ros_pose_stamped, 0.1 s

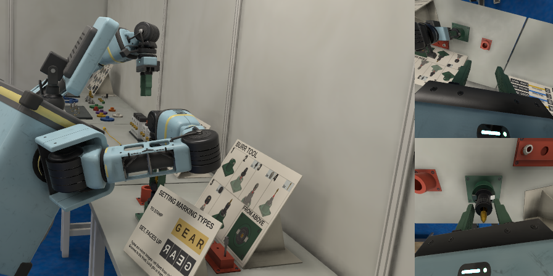R 419 -134 130, 0 0 -100, -8 -100 0, 44. L 500 88 391, -5 -16 -99, 31 94 -17, 55. Camera -438 -1363 634, 63 74 -22, 77 -63 9
right_pose: {position: {x: 0.4194, y: -0.1341, z: 0.1297}, orientation: {x: -0.999, y: 0.042, z: 0.001, w: 0.001}}
right_gripper: {position: 0.0442}
left_pose: {position: {x: 0.4995, y: 0.0878, z: 0.3914}, orientation: {x: -0.158, y: -0.984, z: 0.082, w: 0.011}}
left_gripper: {position: 0.0549}

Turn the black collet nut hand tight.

right_pose: {position: {x: 0.4191, y: -0.1340, z: 0.1296}, orientation: {x: -0.993, y: -0.120, z: -0.001, w: 0.001}}
left_pose: {position: {x: 0.4995, y: 0.0879, z: 0.3914}, orientation: {x: -0.158, y: -0.984, z: 0.082, w: 0.012}}
